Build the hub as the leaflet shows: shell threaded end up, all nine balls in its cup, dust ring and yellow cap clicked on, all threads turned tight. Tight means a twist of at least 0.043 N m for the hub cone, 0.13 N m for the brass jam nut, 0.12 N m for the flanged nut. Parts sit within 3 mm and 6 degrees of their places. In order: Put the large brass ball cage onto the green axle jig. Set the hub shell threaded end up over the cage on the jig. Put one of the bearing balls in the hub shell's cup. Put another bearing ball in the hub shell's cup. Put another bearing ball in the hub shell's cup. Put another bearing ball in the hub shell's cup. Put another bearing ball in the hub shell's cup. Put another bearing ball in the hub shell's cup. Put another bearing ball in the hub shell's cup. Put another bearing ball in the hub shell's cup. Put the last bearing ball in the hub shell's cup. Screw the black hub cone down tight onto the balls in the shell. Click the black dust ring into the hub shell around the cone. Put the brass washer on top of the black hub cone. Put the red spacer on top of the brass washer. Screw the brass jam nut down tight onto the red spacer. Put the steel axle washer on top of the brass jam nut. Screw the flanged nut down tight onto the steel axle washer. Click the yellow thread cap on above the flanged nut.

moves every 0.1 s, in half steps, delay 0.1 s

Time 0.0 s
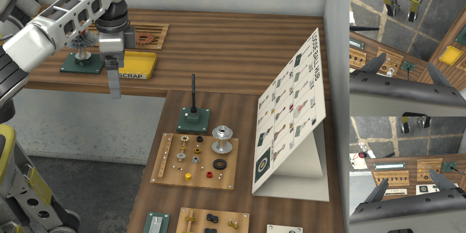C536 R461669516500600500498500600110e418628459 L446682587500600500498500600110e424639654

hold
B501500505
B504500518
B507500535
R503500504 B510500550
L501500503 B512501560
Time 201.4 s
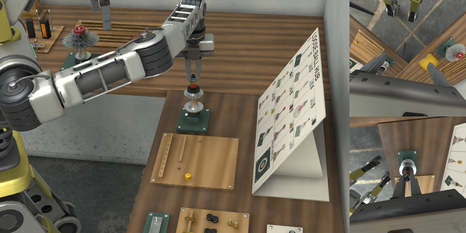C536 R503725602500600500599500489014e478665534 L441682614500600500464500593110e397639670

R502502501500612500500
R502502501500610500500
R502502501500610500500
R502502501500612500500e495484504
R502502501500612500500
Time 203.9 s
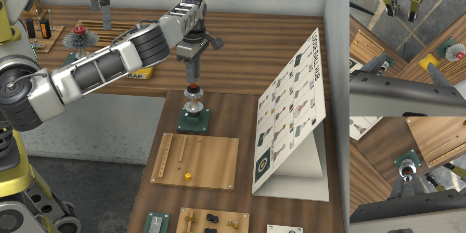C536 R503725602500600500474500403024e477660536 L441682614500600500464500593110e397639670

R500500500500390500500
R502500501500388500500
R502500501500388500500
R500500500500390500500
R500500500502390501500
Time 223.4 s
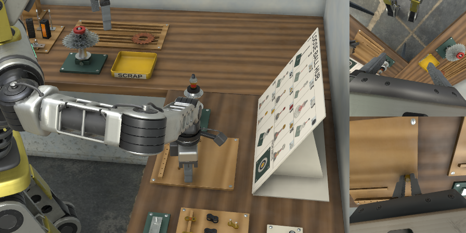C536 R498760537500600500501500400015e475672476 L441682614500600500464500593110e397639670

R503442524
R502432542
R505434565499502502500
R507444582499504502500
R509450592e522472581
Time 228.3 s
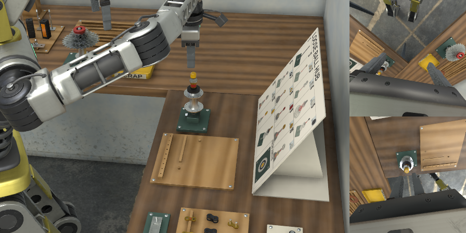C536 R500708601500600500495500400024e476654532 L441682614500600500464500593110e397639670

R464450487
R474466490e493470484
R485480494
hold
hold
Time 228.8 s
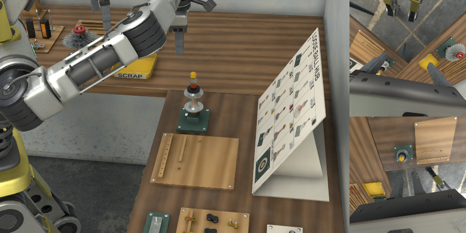C536 R494699598500600500495500400024e474648529 L441682614500600500464500593110e397639670

hold
hold
hold
hold
hold
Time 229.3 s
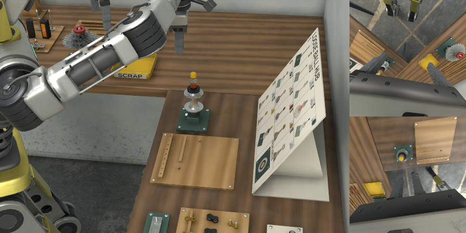C536 R494699598500600500495500400024e475648529 L441682614500600500464500593110e397639670

hold
hold
hold
hold
hold
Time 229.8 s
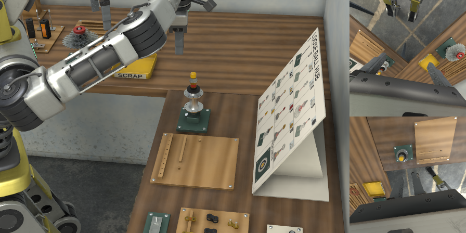C536 R494699598500600500495500400024e475648529 L441682614500600500464500593110e397639670

done
